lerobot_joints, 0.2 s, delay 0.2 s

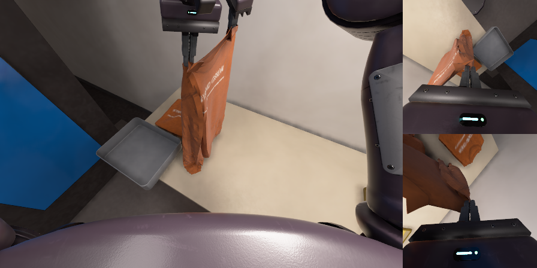R joints 131 -8 -147 39 -63 54 -147, 700 -111 653, 40 -5 -91, 88 30 37, 2. L joints 157 -6 -135 80 -67 68 -12, 481 25 653, 7 12 -99, -17 98 10, 2. Torso joints 938. Base. Head 0 55. Camera 119 -8 843, 57 0 -82, 0 -100 0
{"right_j1.pos": 131.0, "right_j2.pos": -8.1, "right_j3.pos": -147.3, "right_j4.pos": 39.3, "right_j5.pos": -63.3, "right_j6.pos": 53.8, "right_j7.pos": -147.0, "right_grip.pos": 2, "left_j1.pos": 156.5, "left_j2.pos": -5.7, "left_j3.pos": -135.2, "left_j4.pos": 79.6, "left_j5.pos": -67.3, "left_j6.pos": 68.3, "left_j7.pos": -12.3, "left_grip.pos": 2, "t1.pos": 938.2, "forward.pos": 0.0, "left.pos": 0.0, "turn_left.pos": 0.0, "pan.pos": -0.1, "tilt.pos": 55.0}

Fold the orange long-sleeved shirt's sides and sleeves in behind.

{"right_j1.pos": 131.3, "right_j2.pos": -7.9, "right_j3.pos": -147.1, "right_j4.pos": 39.6, "right_j5.pos": -63.3, "right_j6.pos": 53.5, "right_j7.pos": -147.1, "right_grip.pos": 0, "left_j1.pos": 156.7, "left_j2.pos": -5.8, "left_j3.pos": -135.1, "left_j4.pos": 79.6, "left_j5.pos": -67.4, "left_j6.pos": 68.4, "left_j7.pos": -12.3, "left_grip.pos": 1, "t1.pos": 938.3, "forward.pos": 0.1, "left.pos": 0.1, "turn_left.pos": 0.0, "pan.pos": -0.1, "tilt.pos": 55.0}
